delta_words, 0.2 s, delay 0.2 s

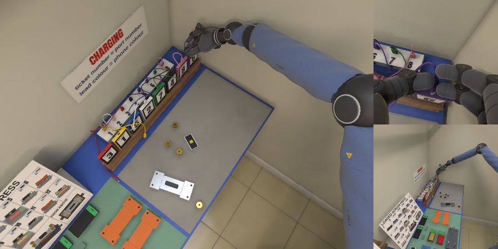R 19 871 705, -59 71 39, 45 -12 88, 1, tips 0 -13 158, 15 9 159, -15 12 161. Base. Camera 1880, 1 94 35, 100 -1 0

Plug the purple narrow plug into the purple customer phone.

R right 1 up 4 away 1 tipaway 1 cw 1 close 1t500503499i500499499m500495497 B500500500
